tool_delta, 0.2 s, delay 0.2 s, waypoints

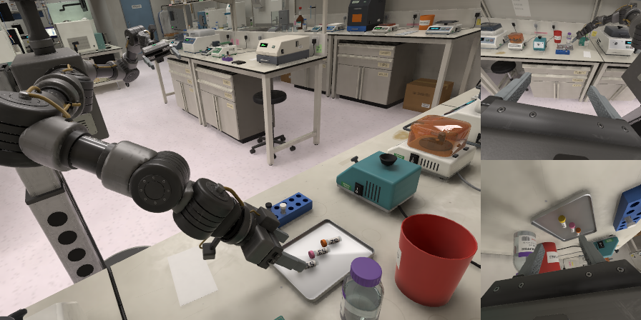R 52 427 395, 67 72 20, -28 0 96, 67. L -330 184 1234, 52 33 -79, -85 17 -49, 110. Camera 512, -5 48 87, 99 10 0

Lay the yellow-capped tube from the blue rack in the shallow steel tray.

R491489444500500499543 L500501499
